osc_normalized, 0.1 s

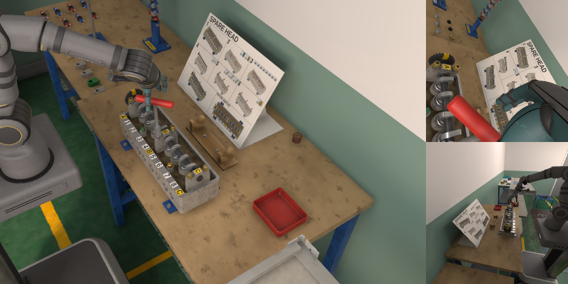R 425 -96 290, -1 0 -100, 77 64 -1, 81, tips 12 -9 104, 18 87 105, 4 88 105. Base. Camera 29 -981 1101, 39 58 -72, 84 -54 2

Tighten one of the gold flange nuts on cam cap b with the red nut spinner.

[-0.002, -0.002, 0.007, -0.039, 0.042, 0.000, -1.00, 0.000, 0.000, 0.000, 0.000, 0.000, 0.000, 0.000, 0.000, 0.000, 0.000, 0.000, 0.000]
